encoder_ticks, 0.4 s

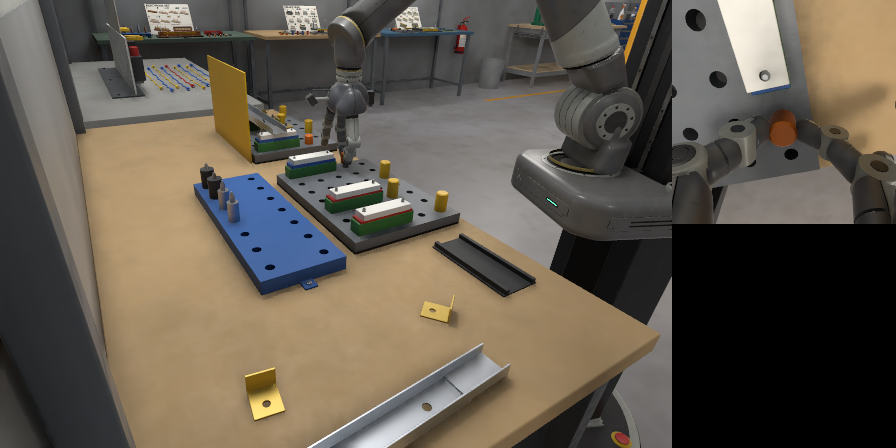R joints 5 26 -28 106 -1 59 26, 518 -251 925, 0 -2 -100, 14 -99 2, 19, tips 0 -23 175, 30 100 174, 0 19 177, -30 95 176. Torso joints 699. Base. Camera 677 758 1282, -12 -87 -48, -99 12 3
2108,2346,1726,3255,2032,2722,2340,19,0,-23,175,30,100,174,0,19,177,-30,95,176,699,0,0,2048

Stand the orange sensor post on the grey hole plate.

2109,2351,1728,3255,2037,2716,2340,4,0,-9,170,30,100,174,0,-4,168,-30,95,176,699,0,0,2048
